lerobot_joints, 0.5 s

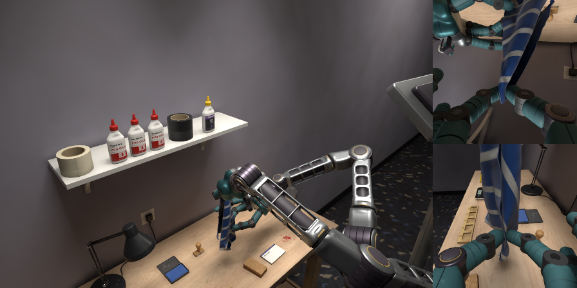R joints -13 -59 -80 125 9 30 -8, 269 -720 1099, 92 -7 -38, -7 -100 0, 0, tips 0 -15 233, 37 125 232, 0 13 236, -37 124 232. L joints -38 76 78 48 -47 68 -103, 340 -712 1352, -34 -68 -65, 94 -23 -26, 0, tips 0 16 233, 37 -125 232, 0 -10 236, -37 -124 232. Torso joints 62. Camera 1111 104 2103, -60 -68 -42, -75 66 -1
{"right_j1.pos": -13.1, "right_j2.pos": -59.1, "right_j3.pos": -79.8, "right_j4.pos": 125.2, "right_j5.pos": 9.2, "right_j6.pos": 30.1, "right_j7.pos": -7.7, "right_grip.pos": 0, "right_thumb_x.pos": 0.0, "right_thumb_y.pos": -15.1, "right_thumb_z.pos": 232.8, "right_index_x.pos": 36.8, "right_index_y.pos": 124.6, "right_index_z.pos": 232.3, "right_middle_x.pos": 0.0, "right_middle_y.pos": 13.4, "right_middle_z.pos": 235.7, "right_ring_x.pos": -36.8, "right_ring_y.pos": 124.4, "right_ring_z.pos": 232.1, "left_j1.pos": -37.6, "left_j2.pos": 76.1, "left_j3.pos": 78.2, "left_j4.pos": 48.2, "left_j5.pos": -47.4, "left_j6.pos": 67.8, "left_j7.pos": -103.2, "left_grip.pos": 0, "left_thumb_x.pos": 0.0, "left_thumb_y.pos": 15.8, "left_thumb_z.pos": 232.6, "left_index_x.pos": 36.8, "left_index_y.pos": -124.7, "left_index_z.pos": 232.2, "left_middle_x.pos": 0.0, "left_middle_y.pos": -10.4, "left_middle_z.pos": 236.3, "left_ring_x.pos": -36.8, "left_ring_y.pos": -123.9, "left_ring_z.pos": 232.1, "t1.pos": 62.2}

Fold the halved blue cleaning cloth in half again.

{"right_j1.pos": -3.6, "right_j2.pos": -52.8, "right_j3.pos": -75.2, "right_j4.pos": 122.8, "right_j5.pos": 7.8, "right_j6.pos": 38.3, "right_j7.pos": -5.4, "right_grip.pos": 0, "right_thumb_x.pos": 0.0, "right_thumb_y.pos": -6.0, "right_thumb_z.pos": 229.1, "right_index_x.pos": 36.9, "right_index_y.pos": 124.4, "right_index_z.pos": 232.3, "right_middle_x.pos": 0.0, "right_middle_y.pos": -1.3, "right_middle_z.pos": 229.9, "right_ring_x.pos": -36.9, "right_ring_y.pos": 124.2, "right_ring_z.pos": 232.2, "left_j1.pos": -37.7, "left_j2.pos": 76.1, "left_j3.pos": 78.1, "left_j4.pos": 48.1, "left_j5.pos": -47.5, "left_j6.pos": 67.7, "left_j7.pos": -103.2, "left_grip.pos": 0, "left_thumb_x.pos": 0.0, "left_thumb_y.pos": 6.6, "left_thumb_z.pos": 229.1, "left_index_x.pos": 36.9, "left_index_y.pos": -124.5, "left_index_z.pos": 232.3, "left_middle_x.pos": 0.0, "left_middle_y.pos": 5.0, "left_middle_z.pos": 229.5, "left_ring_x.pos": -36.9, "left_ring_y.pos": -124.5, "left_ring_z.pos": 232.3, "t1.pos": 62.2}
